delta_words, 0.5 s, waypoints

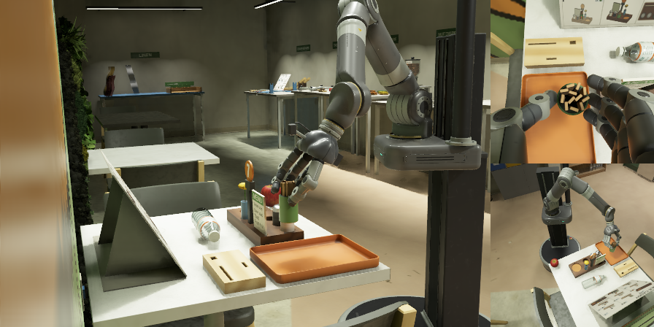R 103 317 1265, -56 82 -13, -23 0 97, 44, tips 0 -34 176, 30 30 178, 0 33 179, -30 30 178. Base. Camera 1214, -1 18 98, 100 3 0

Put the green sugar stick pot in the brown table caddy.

R left 16 up 43 away 103 tipaway 1 cw 16 tipright 1 close 16t500508498i500497499m500493498r500497499 B499500500
